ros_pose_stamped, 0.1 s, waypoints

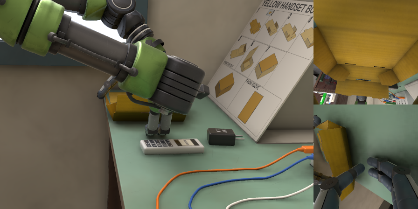R 432 1 25, 1 67 -74, -1 -74 -67, 5, tips 0 -11 145, 12 11 146, -12 11 146. L 435 144 30, -5 -50 -87, 100 -4 -3, 126, tips 0 101 128, 12 -102 129, -12 -102 129. Base. Camera 281 -893 293, 16 95 -25, 99 -16 4
right_pose: {position: {x: 0.4316, y: 0.0014, z: 0.0249}, orientation: {x: -0.933, y: 0.009, z: -0.004, w: 0.359}}
right_gripper: {position: 0.0047}
right_thumb: {thumb_x: 0.0000, thumb_y: -0.0106, thumb_z: 0.1449}
right_index: {index_x: 0.0115, index_y: 0.0110, index_z: 0.1463}
right_middle: {middle_x: -0.0115, middle_y: 0.0114, middle_z: 0.1462}
left_pose: {position: {x: 0.4348, y: 0.1440, z: 0.0300}, orientation: {x: 0.693, y: 0.673, z: -0.197, w: 0.168}}
left_gripper: {position: 0.1261}
left_thumb: {thumb_x: 0.0000, thumb_y: 0.1009, thumb_z: 0.1283}
left_index: {index_x: 0.0115, index_y: -0.1021, index_z: 0.1287}
left_middle: {middle_x: -0.0115, middle_y: -0.1017, middle_z: 0.1290}
base: {forward: 0.0000, left: 0.0000, turn_left: 0.000}

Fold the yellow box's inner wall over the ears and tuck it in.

right_pose: {position: {x: 0.4319, y: 0.0073, z: 0.0234}, orientation: {x: -0.933, y: 0.010, z: -0.004, w: 0.361}}
right_gripper: {position: 0.0021}
right_thumb: {thumb_x: 0.0000, thumb_y: -0.0116, thumb_z: 0.1449}
right_index: {index_x: 0.0115, index_y: 0.0110, index_z: 0.1473}
right_middle: {middle_x: -0.0115, middle_y: 0.0114, middle_z: 0.1472}
left_pose: {position: {x: 0.4350, y: 0.1441, z: 0.0308}, orientation: {x: 0.693, y: 0.673, z: -0.197, w: 0.168}}
left_thumb: {thumb_x: 0.0000, thumb_y: 0.1019, thumb_z: 0.1283}
left_index: {index_x: 0.0115, index_y: -0.0991, index_z: 0.1307}
left_middle: {middle_x: -0.0115, middle_y: -0.0957, middle_z: 0.1330}
base: {forward: -0.0001, left: -0.0003, turn_left: -0.001}
